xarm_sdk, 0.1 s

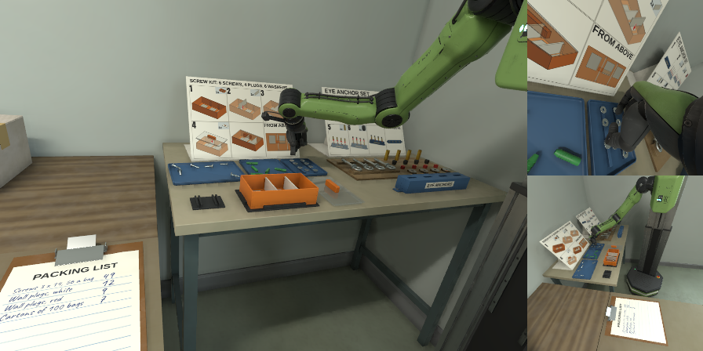R 355 -535 852, -21 0 -98, -29 -95 6, 9, tips 18 30 107, 17 65 108, 6 43 74, -10 40 66. Base. Camera 522 445 1156, -6 -93 -37, -99 2 11
arm.set_servo_cartesian([355.4, -535.5, 851.7, 176.4, 11.4, -17.9])
arm.set_gripper_position(84)
arm.move_thumb(17.9, 29.7, 106.8)
arm.move_index(17.5, 65.0, 108.2)
arm.move_middle(6.3, 43.2, 73.8)
arm.move_ring(-9.9, 40.2, 65.6)
base.move(0.0, 0.0, 0.0)

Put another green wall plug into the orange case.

arm.set_servo_cartesian([355.6, -535.6, 851.3, 176.3, 11.4, -17.9])
arm.set_gripper_position(82)
arm.move_thumb(18.0, 29.6, 107.5)
arm.move_index(17.5, 64.9, 108.1)
arm.move_middle(6.3, 43.3, 74.0)
arm.move_ring(-9.9, 40.2, 65.7)
base.move(-14.6, -0.6, 5.0)
